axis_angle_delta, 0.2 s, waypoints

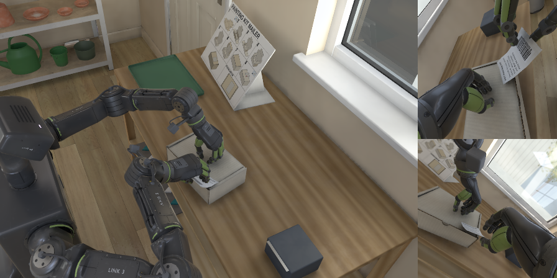R 459 -113 954, 37 3 -93, 92 8 37, 17, tips 15 30 124, 21 62 125, 3 62 125, -13 63 121, -28 65 109. L 551 -12 891, -6 8 -100, -57 82 10, 16, tips 15 -31 124, 21 -62 125, 4 -62 125, -13 -62 122, -28 -65 109. Base. Camera 138 -763 1843, 34 62 -71, 88 -47 2

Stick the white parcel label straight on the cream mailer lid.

right position: -0.1 0.0 0.0; rotation: 0.51 -0.73 -0.46 0.4; gripper: 1.8; thumb: 0.0 0.0 0.0; middle: 0.0 0.0 0.0; ring: 0.0 -0.1 0.0; little: 0.0 -0.1 0.0
left position: 0.0 0.1 0.6; rotation: 0.69 -0.32 0.65 0.7; gripper: 1.7; thumb: 0.0 -0.1 0.0; index: 0.0 -0.1 0.0; middle: 0.0 0.0 0.0; little: 0.0 0.0 0.0
base: 0.0 0.0 0.0
